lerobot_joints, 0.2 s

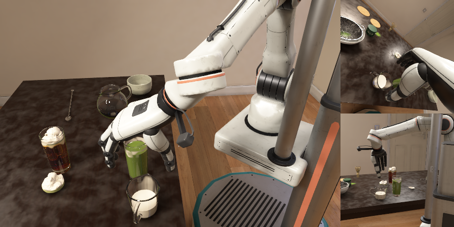R joints -94 16 92 -63 79 51, 149 587 196, 10 -16 -98, 85 53 0, 124, tips 22 -6 177, 30 139 178, 6 139 178, -18 140 173, -40 140 149. Torso joints 380. Camera -242 927 671, 55 -64 -54, -76 -65 -1
{"j1.pos": -94.1, "j2.pos": 16.1, "j3.pos": 92.2, "j4.pos": -63.5, "j5.pos": 79.2, "j6.pos": 51.1, "grip.pos": 91, "thumb_x.pos": 21.5, "thumb_y.pos": -6.1, "thumb_z.pos": 176.7, "index_x.pos": 29.8, "index_y.pos": 139.5, "index_z.pos": 178.0, "middle_x.pos": 5.7, "middle_y.pos": 139.3, "middle_z.pos": 177.9, "ring_x.pos": -17.8, "ring_y.pos": 140.0, "ring_z.pos": 172.7, "little_x.pos": -40.0, "little_y.pos": 140.3, "little_z.pos": 149.4, "t1.pos": 380.0}

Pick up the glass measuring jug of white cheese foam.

{"j1.pos": -93.7, "j2.pos": 17.1, "j3.pos": 96.3, "j4.pos": -62.7, "j5.pos": 71.7, "j6.pos": 53.7, "grip.pos": 91, "thumb_x.pos": 21.5, "thumb_y.pos": -6.0, "thumb_z.pos": 176.5, "index_x.pos": 29.8, "index_y.pos": 139.8, "index_z.pos": 178.4, "middle_x.pos": 5.6, "middle_y.pos": 139.3, "middle_z.pos": 177.9, "ring_x.pos": -17.8, "ring_y.pos": 139.8, "ring_z.pos": 172.7, "little_x.pos": -39.9, "little_y.pos": 140.2, "little_z.pos": 149.4, "t1.pos": 380.0}
